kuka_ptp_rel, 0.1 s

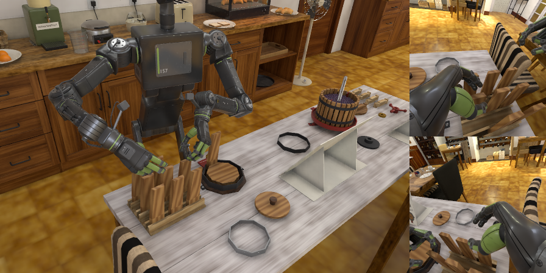R joints 66 51 -57 71 112 -60 8, 589 -229 1051, -20 68 -71, 97 26 -3, 34, tips 15 23 124, 23 71 126, 6 71 125, -10 40 66, -21 39 60. L joints 39 13 -53 110 17 -76 95, 479 -91 973, 7 -70 -71, -97 -22 11, 34, tips 15 -22 124, 24 -71 126, 7 -72 125, -10 -40 66, -21 -39 60. Torso joints 465. Base. Camera 1362 -444 1679, -75 36 -55, 41 91 4

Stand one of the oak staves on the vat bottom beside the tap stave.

R: GRIP(33.9)
L: PTP_REL {A1 -0.26, A2 0.12, A3 -0.05, A4 -0.12, A5 -0.14, A6 0.37, A7 -0.05}
L: GRIP(34.2)
